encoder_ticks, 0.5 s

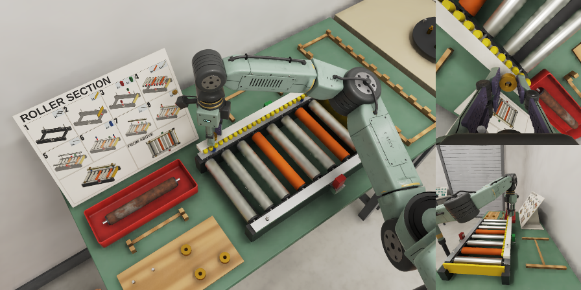R joints 23 104 -75 86 104 -105 -159, 729 198 991, 0 0 -100, -71 70 0, 26. Torso joints 617. Base. Camera 236 486 1815, 46 -29 -84, -55 -84 -2
2309,3237,1191,3021,3226,849,238,26,617,0,0,2048

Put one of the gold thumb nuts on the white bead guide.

2312,3246,1179,3023,3237,860,379,16,618,0,0,2048
